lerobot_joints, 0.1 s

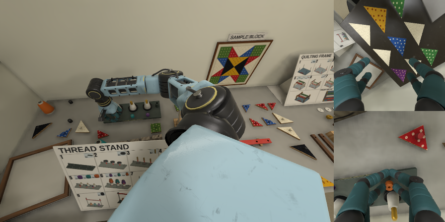R joints 50 47 -60 81 61 -85 5, 524 -306 49, 3 -5 -100, 91 41 1, 0, tips 18 -5 130, 19 6 130, -19 14 131, -19 -15 130. L joints 120 69 -107 109 -76 98 122, 434 316 313, 0 0 -100, 13 99 0, 80, tips 18 48 131, 19 -48 131, -19 -49 131, -19 48 131. Torso joints 742. Base. Head -64 52. Camera 87 -67 635, 27 -55 -79, -90 -44 0
{"right_j1.pos": 50.1, "right_j2.pos": 46.5, "right_j3.pos": -60.1, "right_j4.pos": 81.1, "right_j5.pos": 61.0, "right_j6.pos": -84.7, "right_j7.pos": 4.8, "right_grip.pos": 0, "right_thumb_x.pos": 18.4, "right_thumb_y.pos": -5.2, "right_thumb_z.pos": 129.8, "right_index_x.pos": 18.6, "right_index_y.pos": 5.6, "right_index_z.pos": 129.8, "right_middle_x.pos": -18.6, "right_middle_y.pos": 14.4, "right_middle_z.pos": 130.5, "right_ring_x.pos": -18.6, "right_ring_y.pos": -15.1, "right_ring_z.pos": 130.4, "left_j1.pos": 120.5, "left_j2.pos": 69.3, "left_j3.pos": -106.6, "left_j4.pos": 108.7, "left_j5.pos": -76.2, "left_j6.pos": 97.8, "left_j7.pos": 121.5, "left_grip.pos": 72, "left_thumb_x.pos": 18.1, "left_thumb_y.pos": 48.2, "left_thumb_z.pos": 130.8, "left_index_x.pos": 18.6, "left_index_y.pos": -48.5, "left_index_z.pos": 130.9, "left_middle_x.pos": -18.6, "left_middle_y.pos": -48.5, "left_middle_z.pos": 131.0, "left_ring_x.pos": -18.6, "left_ring_y.pos": 48.4, "left_ring_z.pos": 131.2, "t1.pos": 742.1, "forward.pos": 0.0, "left.pos": 0.0, "turn_left.pos": 0.0, "pan.pos": -63.6, "tilt.pos": 52.2}

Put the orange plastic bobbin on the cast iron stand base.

{"right_j1.pos": 50.1, "right_j2.pos": 46.4, "right_j3.pos": -60.1, "right_j4.pos": 80.7, "right_j5.pos": 60.9, "right_j6.pos": -84.5, "right_j7.pos": 4.6, "right_grip.pos": 0, "right_thumb_x.pos": 18.4, "right_thumb_y.pos": 4.1, "right_thumb_z.pos": 125.2, "right_index_x.pos": 18.6, "right_index_y.pos": -10.5, "right_index_z.pos": 121.3, "right_middle_x.pos": -18.6, "right_middle_y.pos": -4.3, "right_middle_z.pos": 122.7, "right_ring_x.pos": -18.6, "right_ring_y.pos": 3.4, "right_ring_z.pos": 122.6, "left_j1.pos": 120.5, "left_j2.pos": 69.3, "left_j3.pos": -106.6, "left_j4.pos": 108.7, "left_j5.pos": -76.2, "left_j6.pos": 97.8, "left_j7.pos": 121.5, "left_grip.pos": 72, "left_thumb_x.pos": 18.2, "left_thumb_y.pos": 48.4, "left_thumb_z.pos": 130.8, "left_index_x.pos": 18.6, "left_index_y.pos": -48.4, "left_index_z.pos": 130.9, "left_middle_x.pos": -18.6, "left_middle_y.pos": -48.5, "left_middle_z.pos": 130.9, "left_ring_x.pos": -18.6, "left_ring_y.pos": 48.4, "left_ring_z.pos": 131.1, "t1.pos": 742.0, "forward.pos": -0.1, "left.pos": 0.0, "turn_left.pos": 0.0, "pan.pos": -63.6, "tilt.pos": 52.2}
